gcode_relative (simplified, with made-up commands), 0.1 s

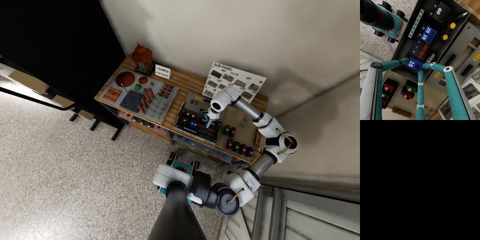R 460 -66 161, 0 -1 -100, 100 -4 0, 30, tips 0 -42 200, 8 7 201, -9 7 201. Base. Camera 91 15 988, 35 14 -93, 36 -93 0

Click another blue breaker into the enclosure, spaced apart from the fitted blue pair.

G91 G1 X-0.7 Y0.3 Z-0.5 A0.0 B0.0 C0.0 S14.8
